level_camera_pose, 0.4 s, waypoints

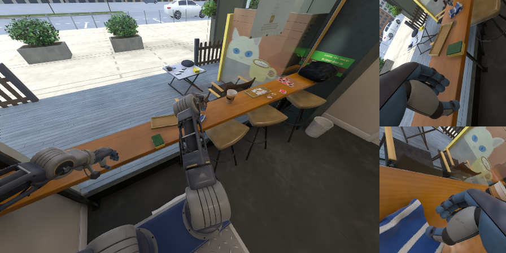R 96 666 832, -4 100 3, 42 -1 91, 27, tips 13 20 104, 18 59 106, 4 59 105, -11 59 102. L -344 516 276, 0 100 0, -23 0 -97, 28, tips 12 -19 104, 18 -60 105, 3 -59 105, -10 -60 102. Head -28 46. Camera 713, 0 72 70, 100 0 0
R524667458496600503542499591027t500500500i500500500m500500500r500500500 L414629319500600500477500403028t500500500i500500500m500500500r500500500 E500500

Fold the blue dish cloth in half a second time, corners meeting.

R523668458495600502563502577027 Lm500499500
